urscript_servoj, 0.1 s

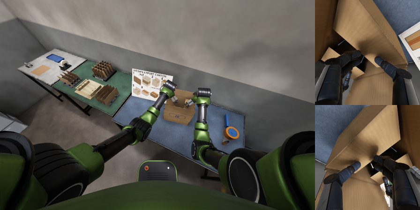R joints 9 13 96 -7 -79 -131, 600 -268 209, 11 37 -92, -61 76 23, 30, tips 0 -24 145, 12 22 147, -12 24 147. L joints -31 35 62 -14 -69 -118, 635 -142 209, -9 -37 -93, 91 35 -22, 32, tips 0 25 145, 12 -23 147, -12 -24 147. Torso joints 768. Base. Head 0 57. Camera 102 -1 961, 54 0 -84, 0 -100 0
servoj([0.1642, 0.2282, 1.6833, -0.1278, -1.3792, -2.2801]) # right
rq_move(194) # right
set_thumb([0.000, -0.024, 0.145]) # right
set_index([0.012, 0.022, 0.147]) # right
set_middle([-0.012, 0.024, 0.147]) # right
servoj([-0.5394, 0.6189, 1.0780, -0.2362, -1.1981, -2.0559]) # left
rq_move(191) # left
set_thumb([0.000, 0.025, 0.145]) # left
set_index([0.012, -0.023, 0.147]) # left
set_middle([-0.012, -0.024, 0.147]) # left
set_torso([0.768])
set_base([0.000, 0.000, 0.0000])
set_head([0.0003, 0.9963])

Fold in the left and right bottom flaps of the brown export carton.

servoj([0.0984, 0.1996, 1.6506, -0.2348, -1.3413, -2.2335]) # right
rq_move(145) # right
set_thumb([0.000, -0.042, 0.145]) # right
set_index([0.012, 0.034, 0.147]) # right
set_middle([-0.012, 0.035, 0.147]) # right
servoj([-0.5909, 0.6118, 1.0170, -0.3385, -1.1719, -1.9976]) # left
rq_move(142) # left
set_thumb([0.000, 0.043, 0.145]) # left
set_index([0.012, -0.035, 0.147]) # left
set_middle([-0.012, -0.035, 0.146]) # left
set_base([0.000, 0.000, 0.0004])
set_head([0.0031, 0.9963])
